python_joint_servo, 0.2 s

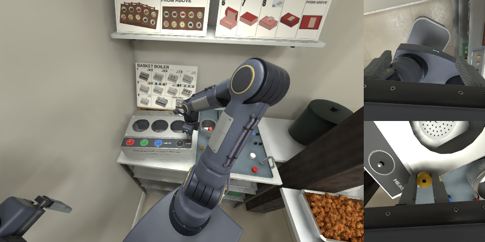R joints 71 8 38 121 -32 45 -30, 290 -410 159, 0 -1 -100, 30 -95 1, 25. L joints -42 -12 -4 113 -16 91 60, 250 157 381, 0 0 -100, 34 -94 0, 110. Torso joints 593. Base. Head -47 48. Camera 25 -58 765, 46 -49 -74, -73 -68 0
right.servo_j([1.237, 0.139, 0.656, 2.120, -0.553, 0.785, -0.529])
right.gripper.move(0.025)
left.servo_j([-0.731, -0.201, -0.065, 1.980, -0.287, 1.582, 1.041])
left.gripper.move(0.110)
torso.move(0.593)
base.move(0.000, 0.000, 0.000)
head.move(-0.819, 0.839)

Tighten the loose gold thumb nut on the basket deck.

right.servo_j([1.176, 0.129, 0.583, 2.126, -0.526, 0.769, -0.051])
right.gripper.move(0.013)
